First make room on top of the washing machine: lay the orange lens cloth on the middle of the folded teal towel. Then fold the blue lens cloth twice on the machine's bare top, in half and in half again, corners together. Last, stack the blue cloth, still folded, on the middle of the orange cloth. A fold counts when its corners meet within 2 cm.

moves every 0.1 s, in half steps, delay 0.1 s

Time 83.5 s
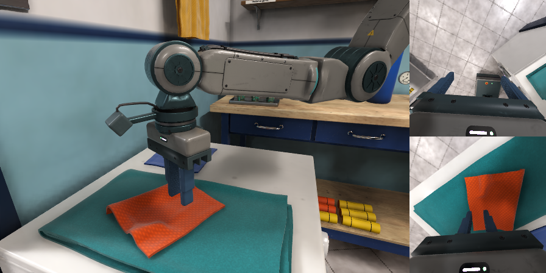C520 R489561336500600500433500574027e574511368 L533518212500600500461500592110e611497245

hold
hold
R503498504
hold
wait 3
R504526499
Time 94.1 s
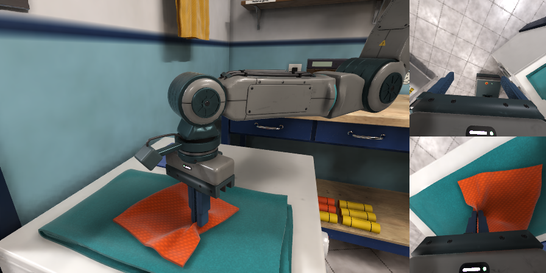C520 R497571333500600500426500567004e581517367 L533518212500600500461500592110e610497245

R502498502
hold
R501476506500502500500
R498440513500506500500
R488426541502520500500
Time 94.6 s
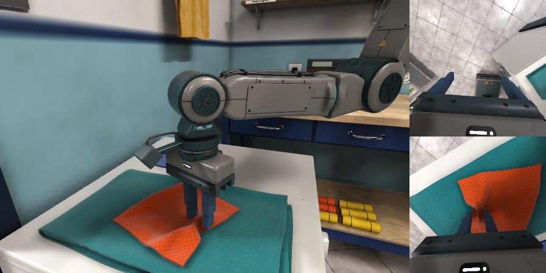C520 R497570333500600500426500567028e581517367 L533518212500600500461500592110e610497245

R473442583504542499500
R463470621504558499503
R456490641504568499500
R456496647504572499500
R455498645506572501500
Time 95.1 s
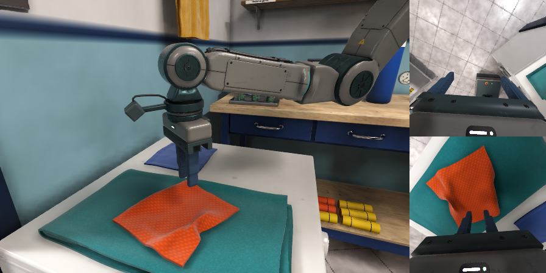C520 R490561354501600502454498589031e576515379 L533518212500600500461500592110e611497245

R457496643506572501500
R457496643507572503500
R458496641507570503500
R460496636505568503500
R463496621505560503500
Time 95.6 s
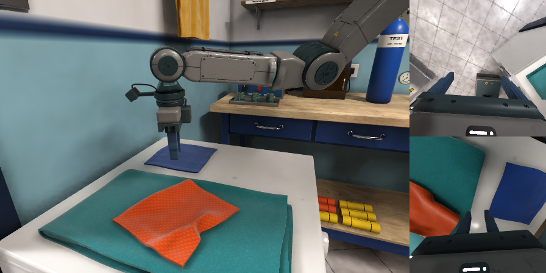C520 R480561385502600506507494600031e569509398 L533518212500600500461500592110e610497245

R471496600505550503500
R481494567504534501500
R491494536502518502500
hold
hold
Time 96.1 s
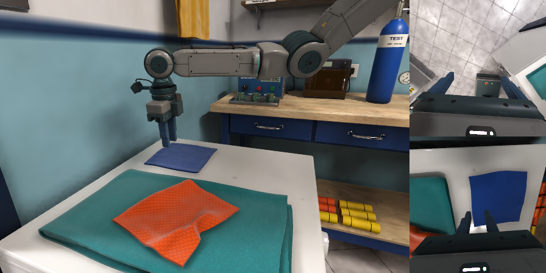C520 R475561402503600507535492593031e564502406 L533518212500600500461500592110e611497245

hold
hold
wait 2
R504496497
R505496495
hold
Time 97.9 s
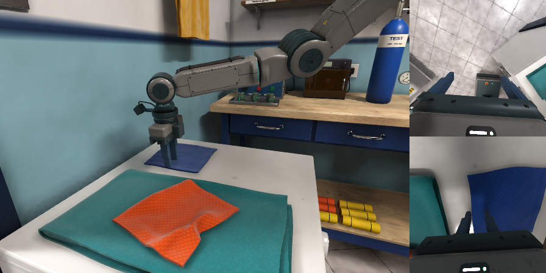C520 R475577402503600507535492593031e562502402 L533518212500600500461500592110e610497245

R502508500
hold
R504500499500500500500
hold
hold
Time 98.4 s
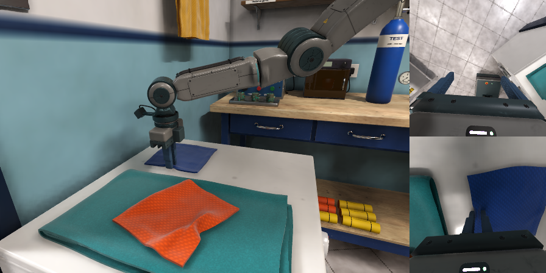C520 R475579402503600507535492593005e562501401 L533518212500600500461500592110e611497245

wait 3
R504494501487500505500
R505488503473500509500
R505482505462500514500
R505478503458500516500
R505476503456500517500
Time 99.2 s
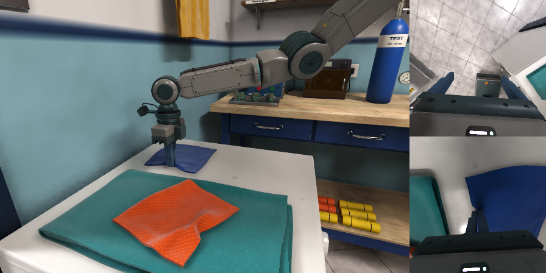C520 R475578402499600496535505593004e565503407 L533518212500600500461500592110e610497245

R504474501456500517500
R504474501456500517500
R505474503456500517500
R506478511456500517500
R510480518456500517500
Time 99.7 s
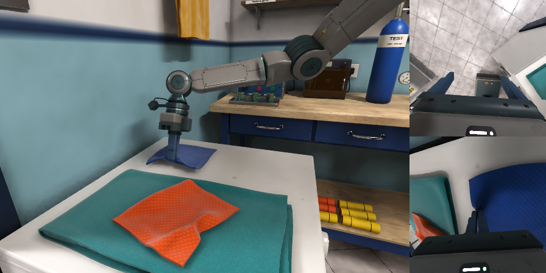C520 R476574403487593465533538587004e572505421 L533518212500600500461500592110e611497245

R513482524456500517500
R514482528458500516500
R514480528458500514500
R514480530458500514500
R520482551466500513500
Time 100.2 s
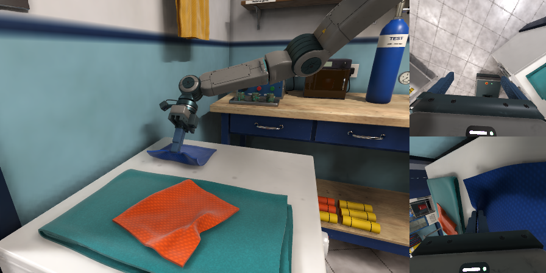C520 R477571408477575438526566570004e577503431 L533518213500600500461500592110e610497245

R528488572476502511500
R533500583496502503500
R533510577515500495500
R529518564531500490500
R525522552534500487500
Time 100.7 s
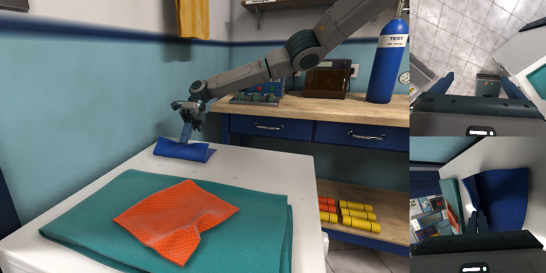C520 R482570422473565429523576561004e579500439 L533518212500600500461500592110e610497245

R519518543532500488500
R515512536527500491500
R513508524517500495500
R509502513
hold
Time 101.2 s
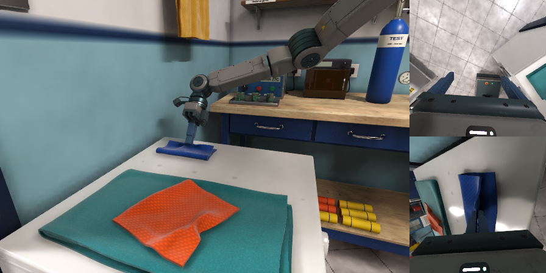C520 R486574431479581445529559575004e582499442 L533518212500600500461500592110e610497245

hold
hold
hold
R505498507
R509498517
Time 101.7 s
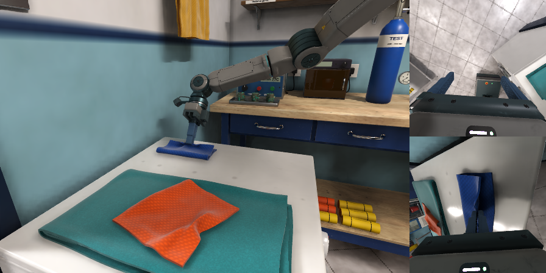C520 R486574432479581446529558576004e582499442 L533518212500600500461500592110e610497245

R509498517
hold
hold
hold
hold
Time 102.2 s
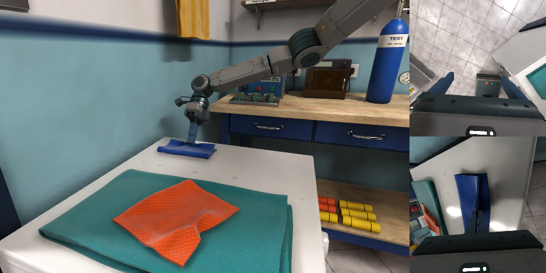C520 R487575434479581446529558576004e582499443 L533518212500600500461500592110e610497245

R504496497500500500514
hold
R504496499
hold
hold
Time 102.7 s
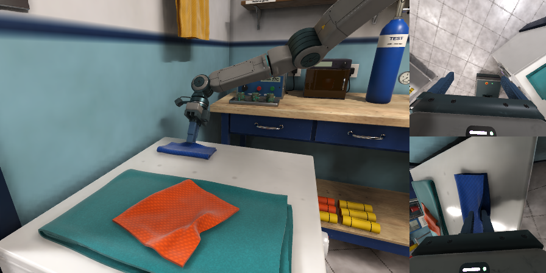C520 R487575434479581445529558576018e582499443 L533518212500600500461500592110e610497245

hold
R506486509502500500500
R514470528506500499500
R520446539517498495500
R521422535535492491500
R521420514544478497504
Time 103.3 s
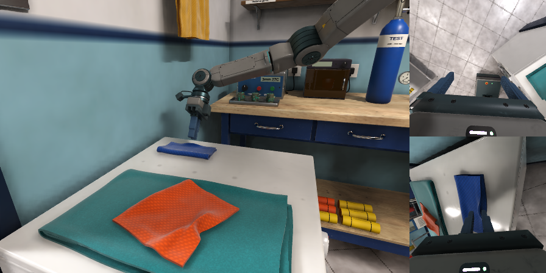C520 R489570439481585450529553580018e584497447 L533518212500600500461500592110e610497245

R521444492543458512500
R524472475535442522508
R524490469530432527500
R524496467527428525511
R526496466527426523500
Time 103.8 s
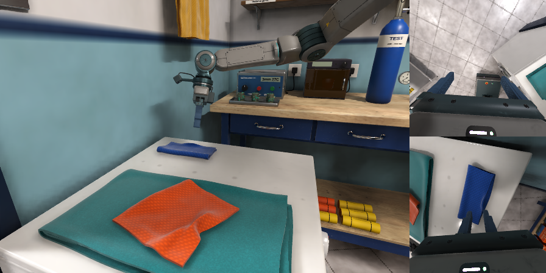C520 R494561436484595472487526596029e593495455 L533518212500600500461500592110e610497245

R526496466527424523503
R526496466527424521500
R526496466526424519500
R526496466528426517500
R526496466528426517500
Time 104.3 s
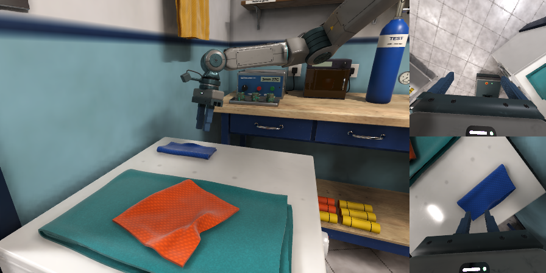C520 R498561429483597481438504579032e596497456 L533518212500600500461500592110e610497245

R524498467527430515500
R521496471525436511500
R518496476520448508500
R513496483513464506500
R508498490507480503500
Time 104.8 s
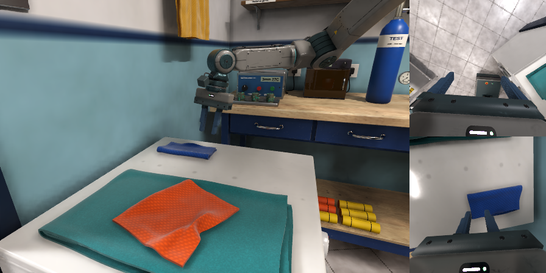C520 R502561423480598491410486540032e600500455 L533518212500600500461500592110e610497245

hold
hold
hold
R502522500
R502548500500502500500
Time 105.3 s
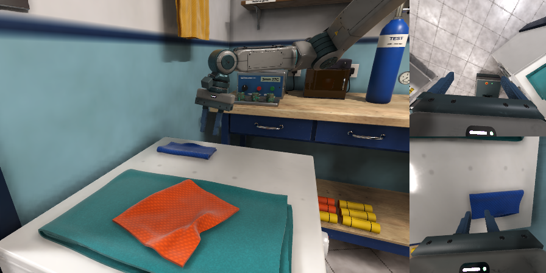C520 R503561422480598491408484535032e600501454 L533518212500600500461500592110e610497245

R502566500
R502566500
R502556500
R502544500
R502530498
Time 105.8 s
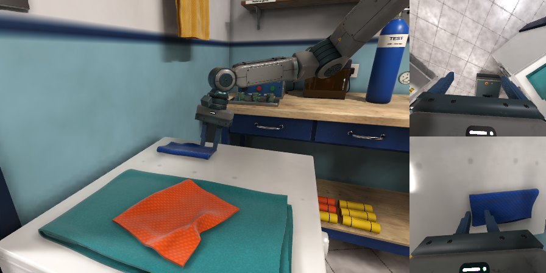C520 R503575423480598491408485535032e601507448 L533518212500600500461500592110e610497245

R504518499500500502469
R504508499
R504504499
R502500500
hold
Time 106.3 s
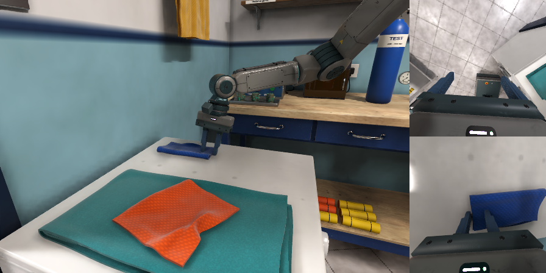C520 R503579422480598491408484535028e602509445 L533518212500600500461500592110e610497245

hold
hold
hold
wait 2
R524494475500514500500
R545488448500526498500
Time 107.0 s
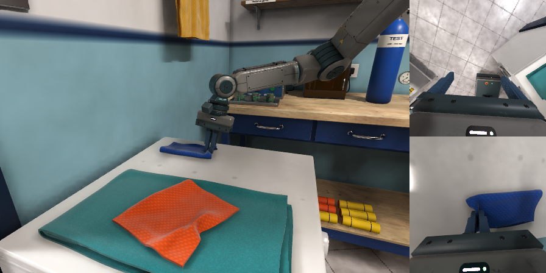C520 R503578422479597492408484536006e602509445 L533518212500600500461500592110e610497245

R567488424500534498500
R576490412500536500500
R579494405500534500500
R579494405500532500500
R578496407500526500500
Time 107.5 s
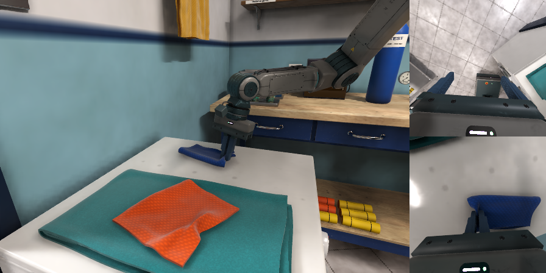C520 R517577406478598497419484556006e611515442 L533518212500600500461500592110e610497245

R574496412500522500500
R565498424500518500500
R551496439500514500500
R533498463
hold
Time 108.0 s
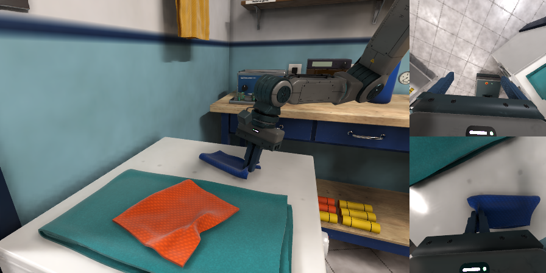C520 R530577389478598500428484568006e623525430 L533518212500600500461500592110e610497245

hold
hold
hold
hold
R502496500
R502496500498500498500
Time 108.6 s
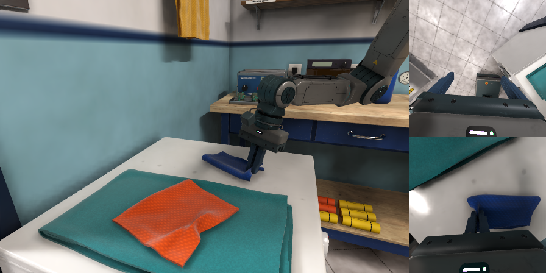C520 R531577388478598500428484568006e624526428 L533518212500600500461500592110e610497245

R502494500490502490500
R500490502480504481500
R498486502474506472500
R499484504470506469500
R499482504470506469500
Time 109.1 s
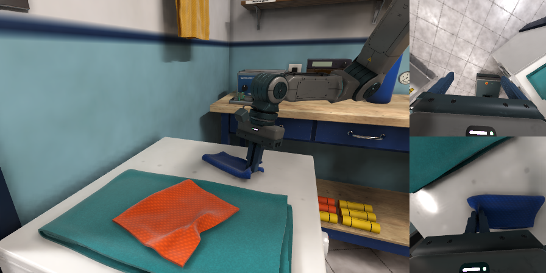C520 R531576388487599492429497570006e620523432 L533518212500600500461500592110e610497245

R501480504470506469500
R499480506468504470500
R494478509468504470500
R489478516468506470500
R483478520468506470500
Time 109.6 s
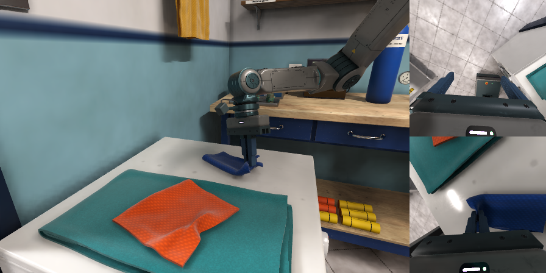C520 R530573389509595469434529570005e610516440 L533518212500600500461500592110e610497245

R482478524468506472500
R479476527468506472500
R471478538471506475500
R457482553478506480500
R446496566488506490500
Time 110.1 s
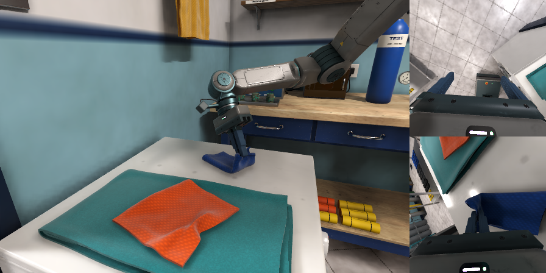C520 R525569395526581447447558562005e599511442 L533518212500600500461500592110e610497245

R443510572500504500500
R450522565507502507500
R461526552512500508500
R478518531509500506500
R491508514
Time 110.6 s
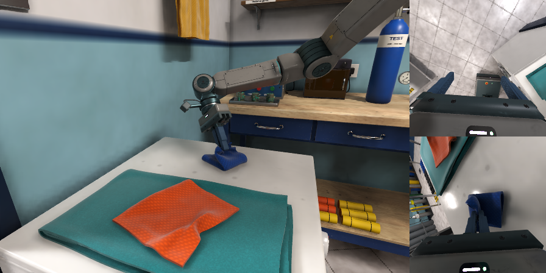C520 R514571409526579444450560562005e588506439 L533518212500600500461500592110e610497245

hold
hold
hold
R500496502
R499496504
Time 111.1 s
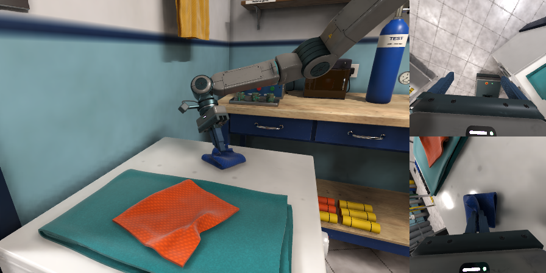C520 R512573411525580446449558563005e587506438 L533518212500600500461500592110e610497245

R499496504
hold
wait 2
R502496498500500500517
hold
hold
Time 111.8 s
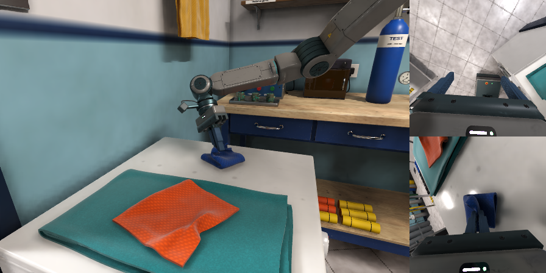C520 R512573412525580446449558563005e586506438 L533518212500600500461500592110e610497245

hold
hold
hold
R496488509502500502500
R483472526505500505500
R476452533517500513503
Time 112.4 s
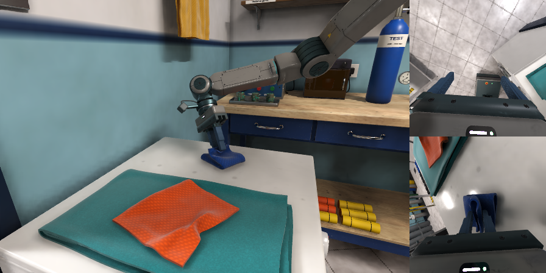C520 R511572412525580446449558563022e586506438 L533518212500600500461500592110e610497245

R484434523536500526500
R506438497554498536519
R532456463565498540500
R547478440569498541524
R552490431569498539500
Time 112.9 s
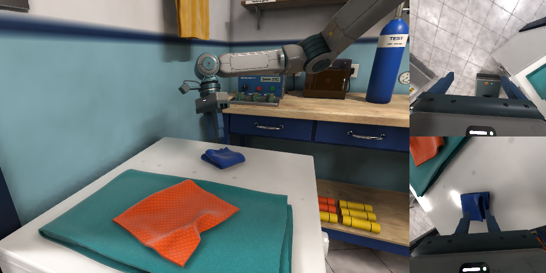C520 R510562414509596472440528575041e594504447 L533518213500600500461500592110e610497245

R545492436564498534500
R537494448554500526500
R528494466538500519500
hold
hold
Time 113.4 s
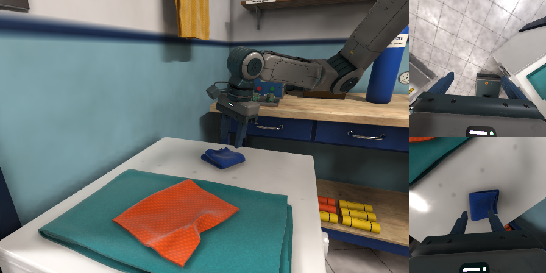C520 R518561402486598516438479576048e607519433 L533518212500600500461500592110e610497245

hold
hold
hold
hold
hold
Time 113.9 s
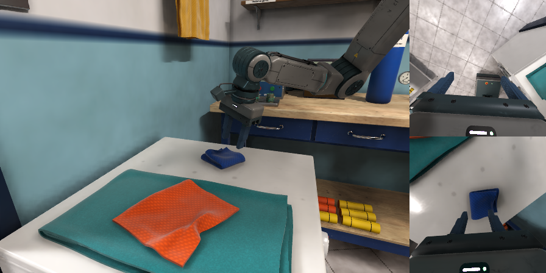C520 R519561401484597519438475575048e608521431 L533518213500600500461500592110e610497245

R499522504500502500500
R496546511500504500500
R495562515
R495562515
R498554509
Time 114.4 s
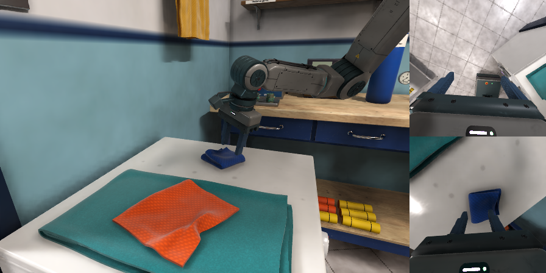C520 R518568403485597519440476576048e609522430 L533518212500600500461500592110e610497245

R501544504
R502530500
R502518500500502502460
R502510500500502502490
R502504500500500500490
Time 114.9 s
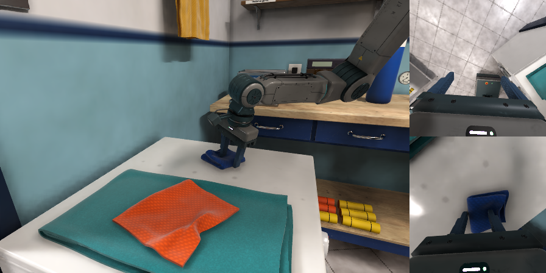C520 R518577404485597519440476576048e610523427 L533518212500600500461500592110e610497245

R502500500500500500460
R502500500500500500490
R502500500500500500490
R502500500500500500490
R502498500500500500490
